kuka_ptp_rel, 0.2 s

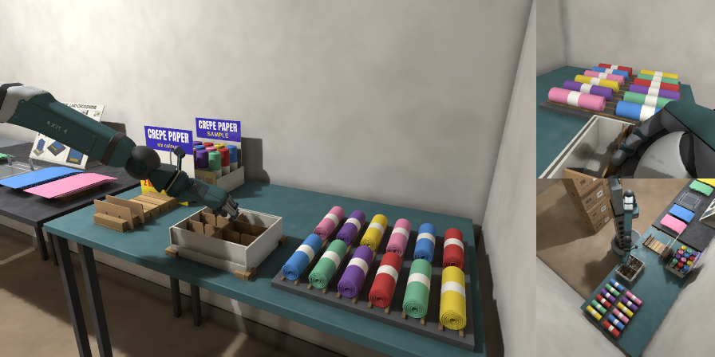R joints 109 42 80 6 49, -149 -727 77, 30 -53 -79, -83 -56 5, 11, tips 15 34 124, 22 60 125, 5 60 125. Torso joints 480. Base. Camera -887 -485 432, 85 -41 -32, -43 -90 0

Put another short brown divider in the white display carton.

PTP_REL {A1 -0.03, A2 -0.97, A3 -0.40, A4 1.36, A5 0.01}
GRIP(11.5)
